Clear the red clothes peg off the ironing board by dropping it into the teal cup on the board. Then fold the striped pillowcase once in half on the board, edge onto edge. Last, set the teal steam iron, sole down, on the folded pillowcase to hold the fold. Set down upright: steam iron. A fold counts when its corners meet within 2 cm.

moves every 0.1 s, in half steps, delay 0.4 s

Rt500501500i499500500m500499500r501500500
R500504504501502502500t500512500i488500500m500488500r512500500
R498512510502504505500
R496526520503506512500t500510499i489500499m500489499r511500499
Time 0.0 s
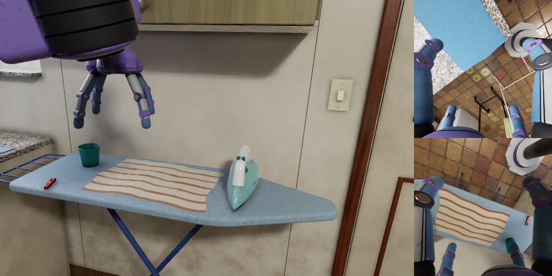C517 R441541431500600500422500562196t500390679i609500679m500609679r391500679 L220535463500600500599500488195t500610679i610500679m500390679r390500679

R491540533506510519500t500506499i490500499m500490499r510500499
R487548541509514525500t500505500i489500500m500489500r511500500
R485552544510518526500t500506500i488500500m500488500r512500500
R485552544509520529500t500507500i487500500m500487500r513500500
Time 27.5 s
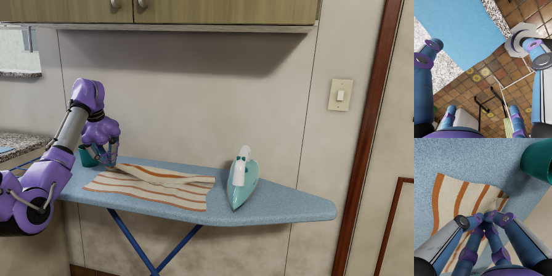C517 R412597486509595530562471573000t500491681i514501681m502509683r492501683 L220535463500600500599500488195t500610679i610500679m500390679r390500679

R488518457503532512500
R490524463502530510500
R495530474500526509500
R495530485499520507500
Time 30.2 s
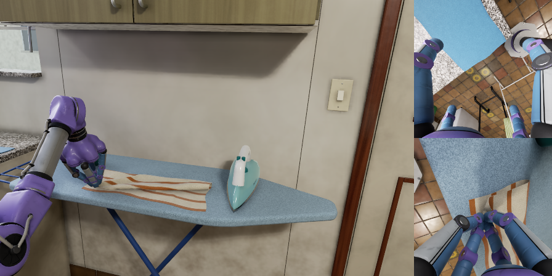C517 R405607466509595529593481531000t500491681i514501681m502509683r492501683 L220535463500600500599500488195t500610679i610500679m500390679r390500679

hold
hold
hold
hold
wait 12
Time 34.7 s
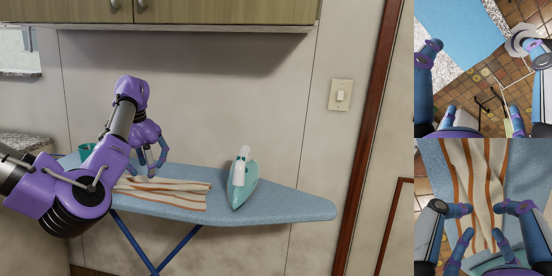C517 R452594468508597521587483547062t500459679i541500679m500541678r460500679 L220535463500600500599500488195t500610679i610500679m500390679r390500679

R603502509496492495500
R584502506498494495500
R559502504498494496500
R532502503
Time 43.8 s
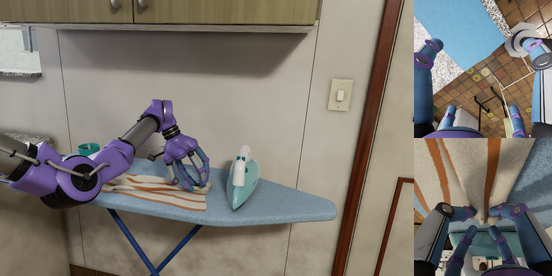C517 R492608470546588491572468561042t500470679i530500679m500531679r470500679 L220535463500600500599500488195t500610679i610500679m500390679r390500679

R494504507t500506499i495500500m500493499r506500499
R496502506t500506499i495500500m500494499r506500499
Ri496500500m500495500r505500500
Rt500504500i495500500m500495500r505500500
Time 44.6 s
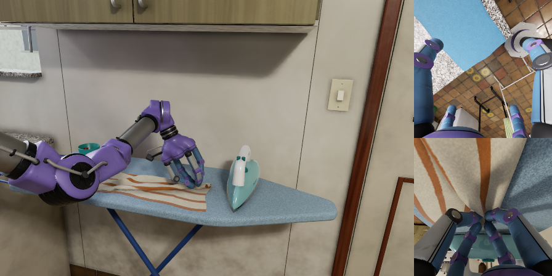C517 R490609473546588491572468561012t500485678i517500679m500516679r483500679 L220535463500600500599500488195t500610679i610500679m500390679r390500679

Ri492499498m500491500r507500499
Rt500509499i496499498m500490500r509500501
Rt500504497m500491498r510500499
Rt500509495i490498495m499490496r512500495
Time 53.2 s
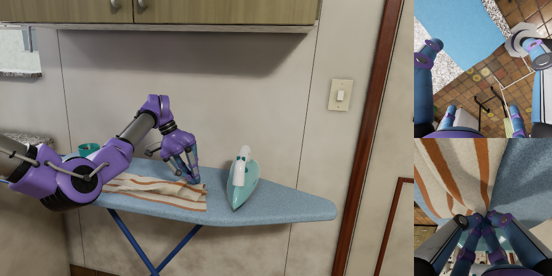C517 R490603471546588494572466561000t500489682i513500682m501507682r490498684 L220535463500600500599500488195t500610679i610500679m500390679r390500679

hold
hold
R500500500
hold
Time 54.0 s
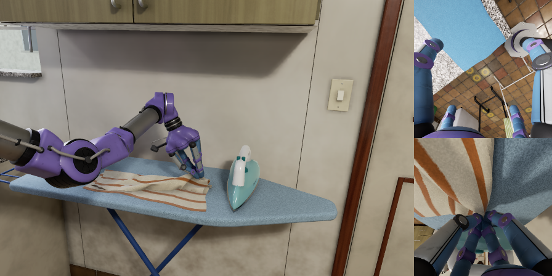C517 R493603482547588494572466561000t500489682i513500681m501507682r490498684 L220535463500600500599500488195t500610679i610500679m500390679r390500679

R501514506t500523486m499470482r532502480
R501508502t500514490i480500486m499481489r517502489
R501502502t500494498i502500496m499506499r498501494
Rt500484498i519500501m499520499r485502497
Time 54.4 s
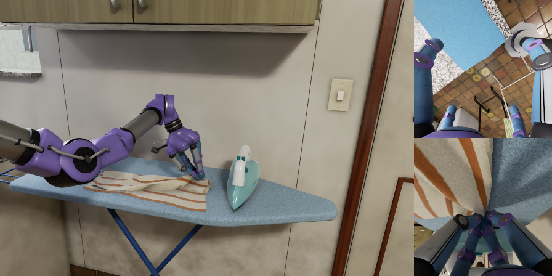C517 R493605483547588494572466561000t500489682i513500681m501507682r490498684 L220535463500600500599500488195t500610679i610500679m500390679r390500679

Rt500482498i518500499m499525498r482502496
Ri514500499m499523500r483501499
Rt500495500i505500499m500511499r490500500
Rt500499500
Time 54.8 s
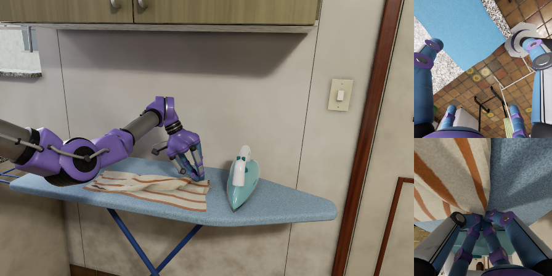C517 R494607483547588494572466561002t500486680i515500680m501507682r488498681 L220535463500600500599500488195t500610679i610500679m500390679r390500679

Ri499500500r499500500
Ri499500500
hold
hold
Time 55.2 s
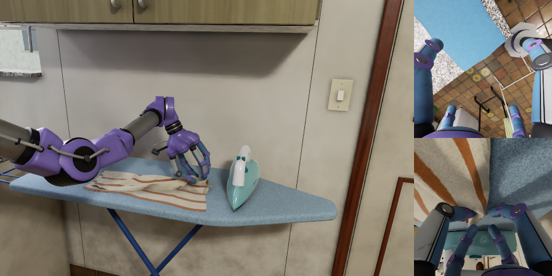C517 R494607483547588494572466561041t500470679i531500679m500530680r471500679 L220535463500600500599500488195t500610679i610500679m500390679r390500679

R496482502
R492462501t500494500i506500500m500506500r494500500
R488448499501500502500t500487500i513500500m500513500r487500500
R488448492501500506500
R492462477499502513500
R495480465499502518500
R500494456501500522500
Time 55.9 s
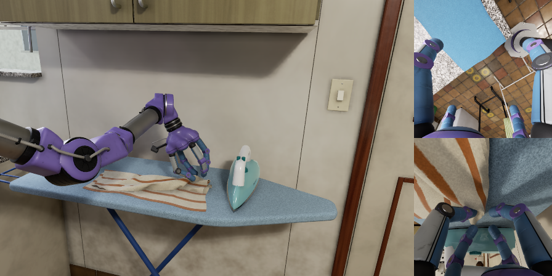C517 R493603484547588494572466561043t500469679i531500679m500531679r470500679 L220535463500600500599500488195t500610679i610500679m500390679r390500679

R501500453500500524500
R500502452500500524500
R501502453500500524500
R502502460501500522500
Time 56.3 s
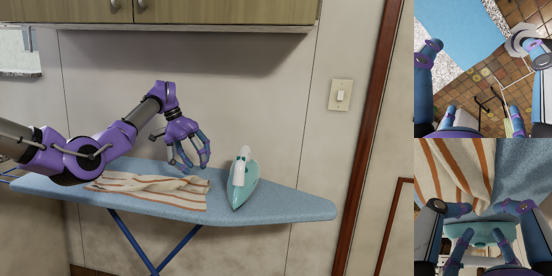C517 R491595479540591494574471560066t500457679i542500679m500542679r458500679 L220535463500600500599500488195t500610679i610500679m500390679r390500679

R501502469499502518500
R500502480
R499500494500500504500
hold
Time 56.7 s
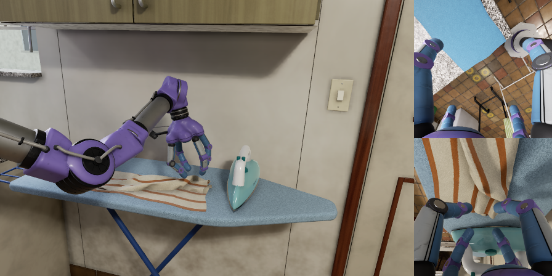C517 R490595469525597495578483561066t500457679i543500679m500543679r458500679 L220535463500600500599500488195t500610679i610500679m500390679r390500679

hold
R501508497495510509500i499500500m500499500r501500500
R501514493490518517500t500504499i494500498m500493498r506500498
R499518492486522522500t500503500i498500500m500498500r502500500
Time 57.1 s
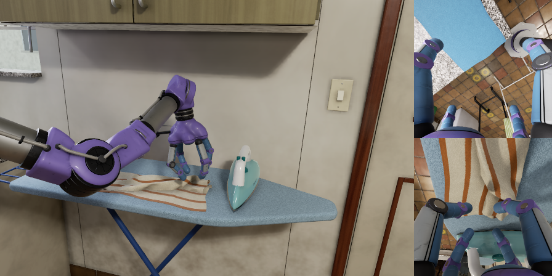C517 R490595465517598495579489560066t500457679i543500679m500543679r458500679 L220535463500600500599500488195t500610679i610500679m500390679r390500679

R498520490483524521500t500504499i493500498m500493498r506500498
R500522491482524519500t500499500i501500500m500501500r499500500
R501524493485522515500t500499501r498500501
R498528496491514510500t500499501i503500501m500503501
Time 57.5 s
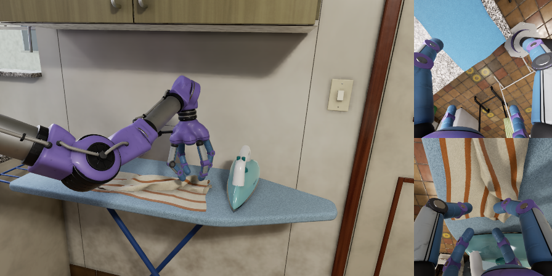C517 R490597464510599491583496555064t500458679i541500679m500541679r459500679 L220535463500600500599500488195t500610679i610500679m500390679r390500679

R499530498
R500532500
R500530500499500498500t500505500i496500500m500496500r505500500
R497518503m500495500
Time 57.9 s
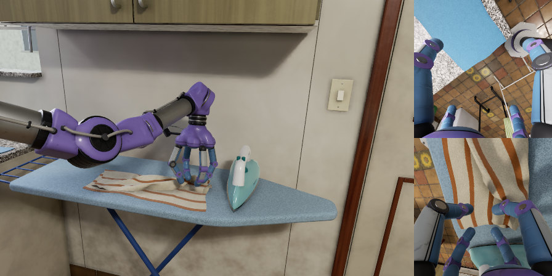C517 R489602462493598479591515539060t500460678i539500678m500538678r461500678 L220535463500600500599500488195t500610679i610500679m500390679r390500679

R497506508t500505500i495500500m500495500r506500500
R498500510t500505500i496500500m500495500r505500500
R496502511t500505500i496500500m500495500r505500500
R495502509t500505500i495500500m500495500r506500500
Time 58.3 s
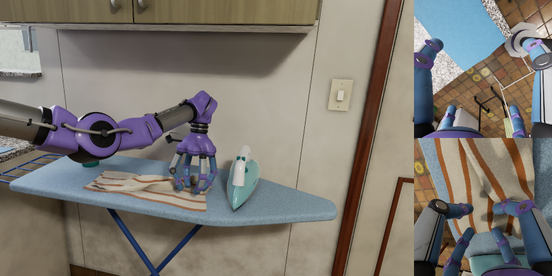C517 R489608462491597477591517537059t500461679i540500679m500539679r460500679 L220535463500600500599500488195t500610679i610500679m500390679r390500679

R495502509t500505500i496500500m500495500r506500500
R496502511t500505500i496500500m500495500r506500500
R496502511t500505500i495500500m500495500r506500500
R496502511t500505500m500495500r506500500
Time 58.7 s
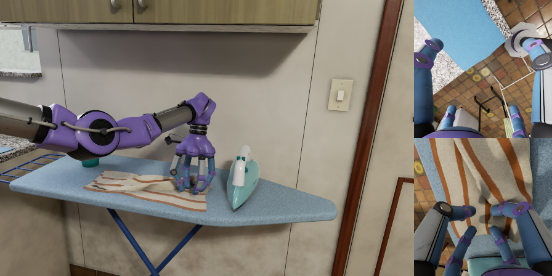C517 R488609463491597477591517537046t500468679i534500679m500533679r467500679 L220535463500600500599500488195t500610679i610500679m500390679r390500679

R497502508t500505500i496500501m500495500r506500500
R497502508t500505500i496500501m500495500r506500500
R495502509t500506500i495500500m500495500r506500499
Rt500506500i495500500m500495500r507500499
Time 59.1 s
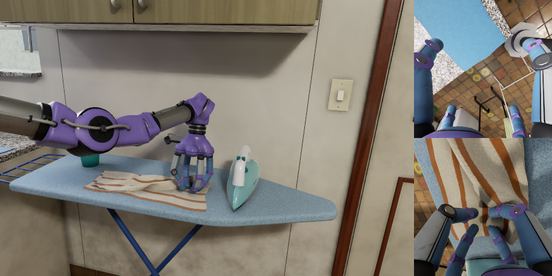C517 R487610465491597477591517537034t500474679i528500678m500527679r474500679 L220535463500600500599500488195t500610679i610500679m500390679r390500679

Rt500506500i495500500m500495500r506500500
Rt500506500i495500500m500494500r505500500
Rt500506500i495500500m500494500r506500500
Rt500506500i495500500m500494500r506500500
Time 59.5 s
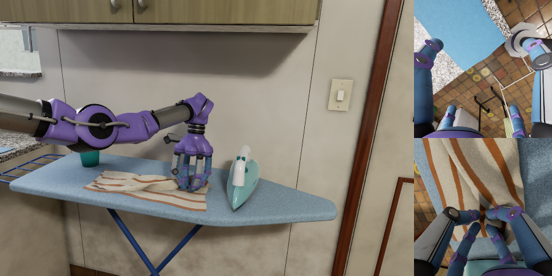C517 R486610467491597477592517537022t500480679i522500679m500521679r481500679 L220535463500600500599500488195t500610679i610500679m500390679r390500679

Rt500506499i494500499m500494499r506500499
Rt500507499i494500500m500493499r508500501
Rt500508500i493500499m501492499r509500500
Rt500508499i492500499m501491500r510499498
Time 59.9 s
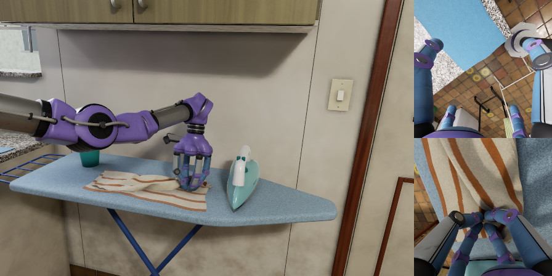C517 R486610468491597477592517537008t500488680i517500679m500515680r487500679 L220535463500600500599500488195t500610679i610500679m500390679r390500679

R500502500i498501498m501489499
Rt500510495i490501494m501488494r514499493
Rt500518491i480502488m501481486r524500487
Rt500524487i472502483m501472479r534500481
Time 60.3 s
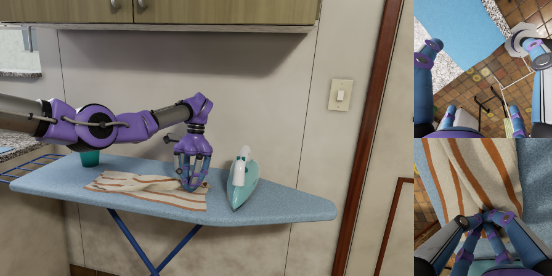C517 R486610468491597478592517537002t500491682i514499681m499513681r488501684 L220535463500600500599500488195t500610679i610500679m500390679r390500679

Rt500524486i471502482m501470478r536499479
hold
R501492493
R502478486t500523487m501469479
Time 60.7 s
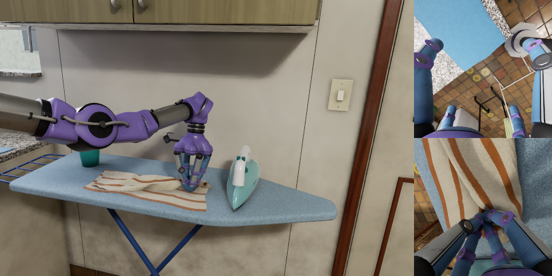C517 R486609468491597478592517537000t500492683i513498680m499511683r489501684 L220535463500600500599500488195t500610679i610500679m500390679r390500679

R505474478
R505480472
R503490477
hold
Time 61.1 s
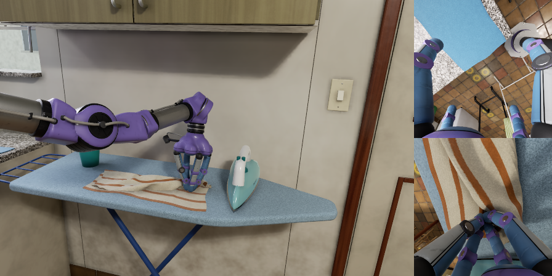C517 R486609467491597477591517537000t500494682i512500680m499512682r490502684 L220535463500600500599500488195t500610679i610500679m500390679r390500679

hold
hold
hold
R500498500
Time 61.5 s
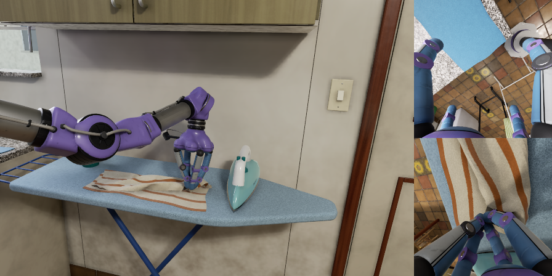C517 R487605462492597478592516537000t500494682i512500680m499512682r490502684 L220535463500600500599500488195t500610679i610500679m500390679r390500679

hold
hold
hold
R505500482500498500500
R510500463500494500500
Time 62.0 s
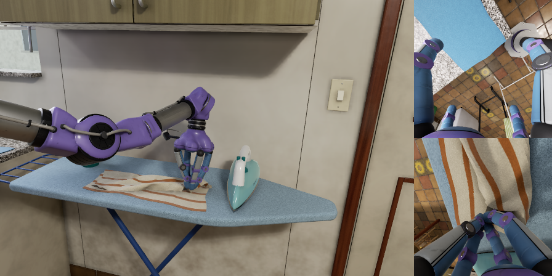C517 R487605462491597477592517537000t500494682i512500680m499512682r490502684 L220535463500600500599500488195t500610679i610500679m500390679r390500679

R515502450500494500500
R514502448501494502500
R509504448499492503500
R506504449498492501500
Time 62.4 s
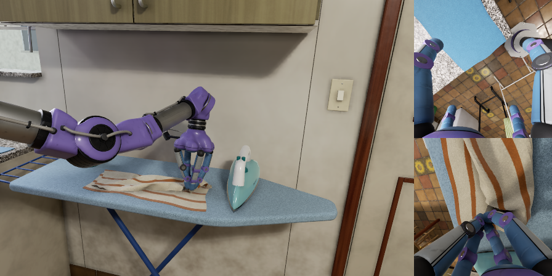C517 R488604460492597477591517538000t500494682i512500680m499512682r490502684 L220535463500600500599500488195t500610679i610500679m500390679r390500679

R504506455498494501500
R503508457499494503500
R502510460499494503500
R501508467500494500500
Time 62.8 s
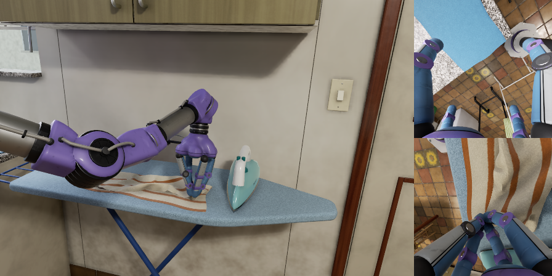C517 R490605449493597477589517543000t500494682i512500680m499512682r490502684 L220535463500600500599500488195t500610679i610500679m500390679r390500679

R501504482
hold
R500502500
hold
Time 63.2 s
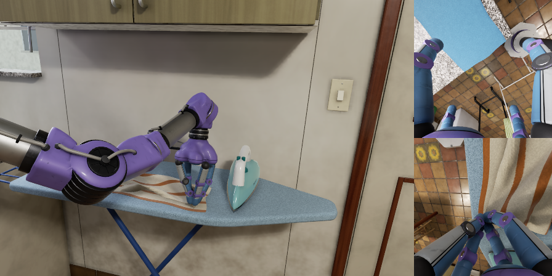C517 R490607440494597476587517547000t500494682i512500680m499512682r490502684 L220535463500600500599500488195t500610679i610500679m500390679r390500679

hold
R497506499
R497512499
R497514497
R497512497
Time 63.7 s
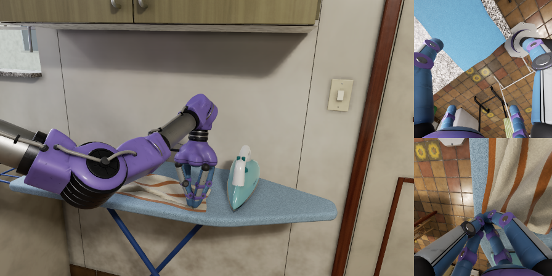C517 R490607438494597477586517548000t500494682i512500680m499512682r490502684 L220535463500600500599500488195t500610679i610500679m500390679r390500679

Rt500515491i480500488m501477485r525498486
R500502496t500506495i489500494m501488492r512498492
R502502495t500488497i507500498m501507496r490498497
R504502494t500493499i498501499m502498497r499498495
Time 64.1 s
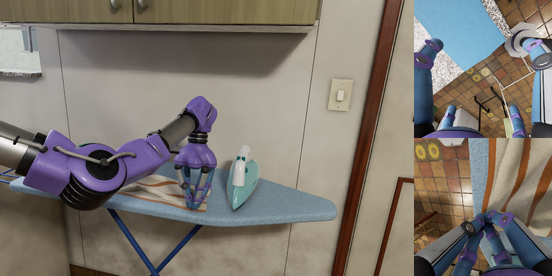C517 R490609438494597476586517548000t500494682i512500680m499512682r490502684 L220535463500600500599500488195t500610679i610500679m500390679r390500679

R504500494t500484497i510501500m502510498r488499495
R504498494t500496499i504501500m501504500r496500498
R504498494t500490499i515501499m500513500r488500500
R502500495t500496500i507500500m500507500r494500501
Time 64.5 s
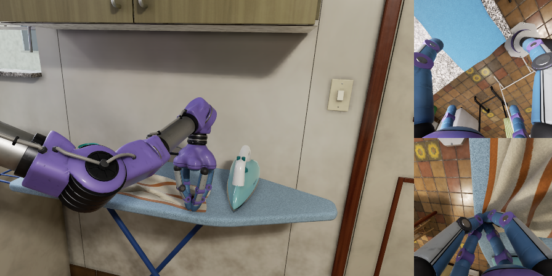C517 R490610437494597477586517548002t500491681i513499679m499513680r488501683 L220535463500600500599500488195t500610679i610500679m500390679r390500679

R502500495t500491500i509500500m500509500r490500500
R504498494r494500500
R504498494t500493500i506500500m500506500r493500500
R504498494t500495500i506500500m500506500r494500500
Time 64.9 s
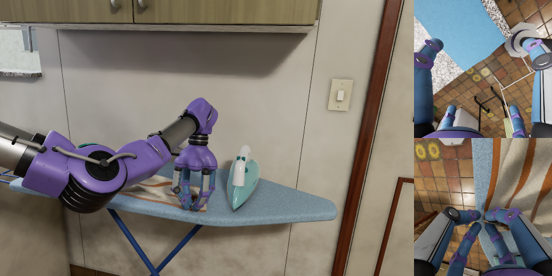C517 R491610436494597476586517548021t500479679i521500678m500520678r480500678 L220535463500600500599500488195t500610679i610500679m500390679r390500679

Rt500495500i505500500m500506500r494500500
R505500496t500494500i506500500m500507500r493500500
R504500494
R504498494t500495500i506500500m500506500r494500500
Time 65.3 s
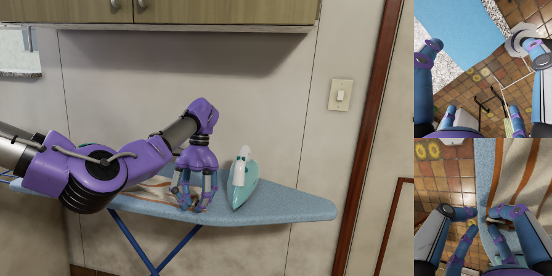C517 R491609435494597477586517548039t500470679i529500678m500529678r471500678 L220535463500600500599500488195t500610679i610500679m500390679r390500679

R502498495
R502498495
R504498494t500499500
hold
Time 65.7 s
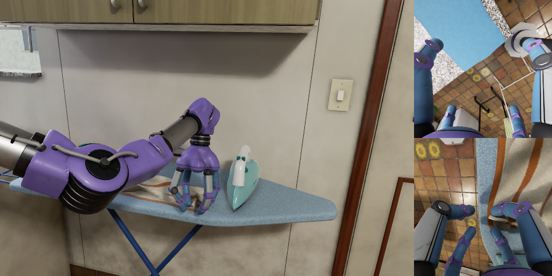C517 R492609434494597476586517548053t500463679i536500678m500536678r464500678 L220535463500600500599500488195t500610679i610500679m500390679r390500679

R501500497
hold
hold
hold
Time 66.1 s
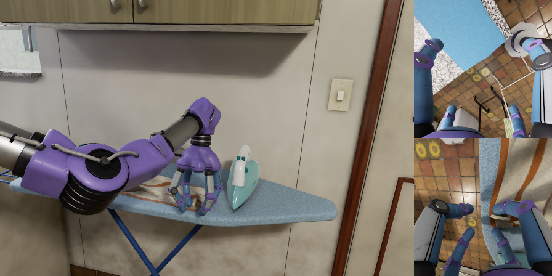C517 R493609432494597477586517548060t500460679i540500678m500540678r460500678 L220535463500600500599500488195t500610679i610500679m500390679r390500679

hold
R496500502498500495500t500499500
R490498502497500488500
R486498504497500488500
R485498505498500490500
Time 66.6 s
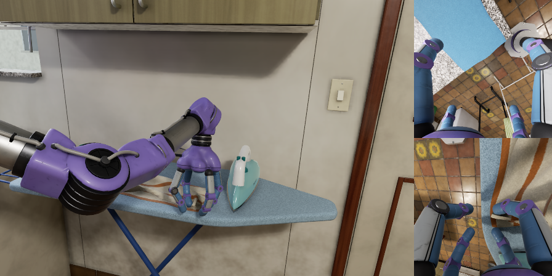C517 R493609432494597477586517548061t500460679i540500678m500540678r460500678 L220535463500600500599500488195t500610679i610500679m500390679r390500679

R483498506498500495500
R482498504498500496500
R484500503
R488502503
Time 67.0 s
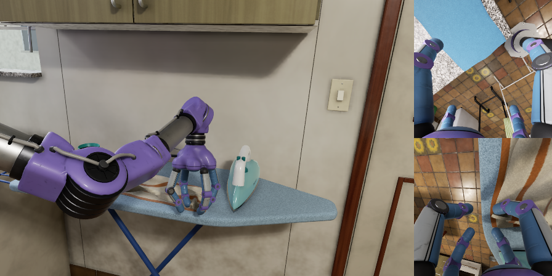C517 R491608433501597475587511547062t500459679i540500678m500540678r460500678 L220535463500600500599500488195t500610679i610500679m500390679r390500679

R495500502
hold
hold
R494500501
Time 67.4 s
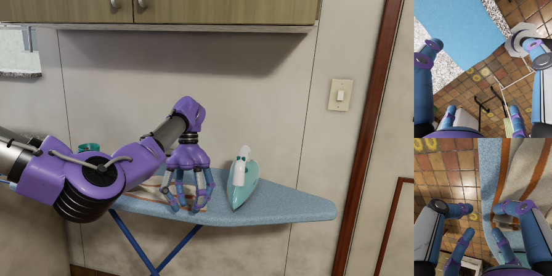C517 R487608433504597474588509547062t500459679i540500678m500540678r460500678 L220535463500600500599500488195t500610679i610500679m500390679r390500679

R486500502
R484498503500500504500
R486496504501500508500
R489496505505500515500
R492498501507500521500
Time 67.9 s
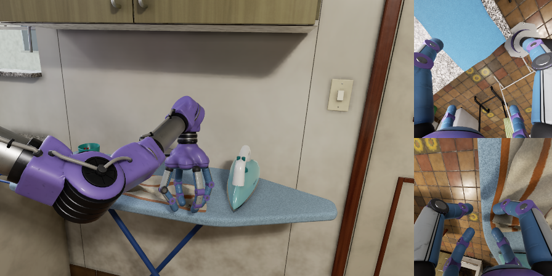C517 R487608434503597474588510547062t500459679i540500678m500540678r460500678 L220535463500600500599500488195t500610679i610500679m500390679r390500679

R497500499505500522500
R500502500506500517500
R500504500503500512500
R504504498
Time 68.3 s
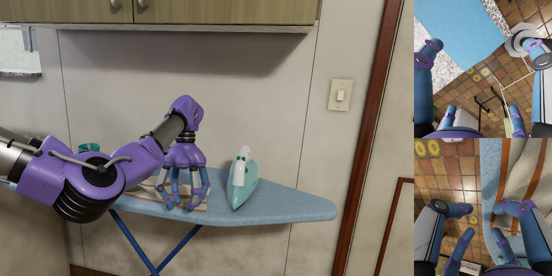C517 R483607435498597475587514548062t500459679i540500678m500540678r460500678 L220535463500600500599500488195t500610679i610500679m500390679r390500679

R506502499
R510502498
R515500495
R520500495499500498500
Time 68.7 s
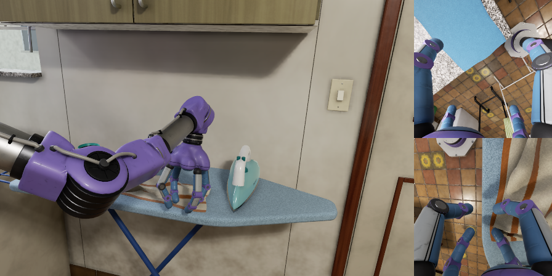C517 R482608435485597479584523548062t500459679i540500678m500540678r460500678 L220535463500600500599500488195t500610679i610500679m500390679r390500679

R520500495498500496500
R519502494
R517500494501500497500
R514500496501500497500
